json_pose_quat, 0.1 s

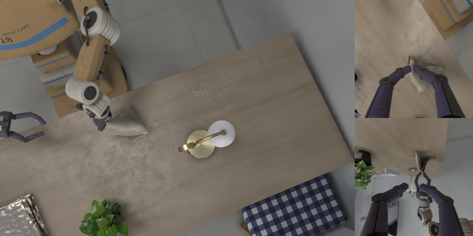R 470 -42 966, 37 80 -47, -91 42 0, 23, tips 0 -20 146, 0 20 147. L 514 173 893, 3 -18 -98, -82 55 -12, 2, tips 0 7 147, 0 -11 147. Camera 772 382 1937, -16 6 -99, 36 93 0
{"right": {"position": [0.470, -0.042, 0.966], "rotation": [0.433, -0.460, 0.724, 0.277], "gripper": 0.023, "thumb": [0.000, -0.020, 0.146], "index": [0.000, 0.020, 0.147]}, "left": {"position": [0.514, 0.173, 0.893], "rotation": [0.030, 0.465, -0.881, 0.085], "gripper": 0.002, "thumb": [0.000, 0.007, 0.147], "index": [0.000, -0.011, 0.147]}}

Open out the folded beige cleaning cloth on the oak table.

{"right": {"gripper": 0.024, "thumb": [0.000, -0.021, 0.146]}, "left": {"position": [0.530, 0.140, 0.925], "rotation": [0.043, 0.505, -0.851, 0.136], "gripper": 0.000, "thumb": [0.000, -0.002, 0.143], "index": [0.000, 0.002, 0.143]}}
